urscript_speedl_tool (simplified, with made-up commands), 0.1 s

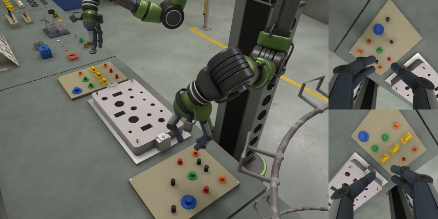R -280 492 1003, 0 100 0, 7 0 100, 30, tips 0 -24 145, 12 23 147, -12 23 147. L 68 501 482, 0 100 0, -95 0 31, 30, tips 0 24 145, 12 -23 146, -12 -23 146. Base. Camera 668, 0 64 77, 100 0 0

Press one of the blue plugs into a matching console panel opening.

right: speedl(in_tool([0.000, 0.000, 0.000, 0.00, 0.00, 0.00]), a=5)
right: rq_move(194)
right: set_thumb([0.000, 0.000, 0.000])
right: set_index([0.000, 0.000, 0.000])
right: set_middle([0.000, 0.000, 0.000])
left: speedl(in_tool([0.100, -0.030, 0.135, 0.00, -0.01, -0.09]), a=5)
left: rq_move(195)
left: set_thumb([0.000, -0.016, -0.005])
left: set_index([0.000, 0.000, 0.000])
left: set_middle([0.000, 0.000, 0.000])
set_base([0.000, 0.000, 0.00])
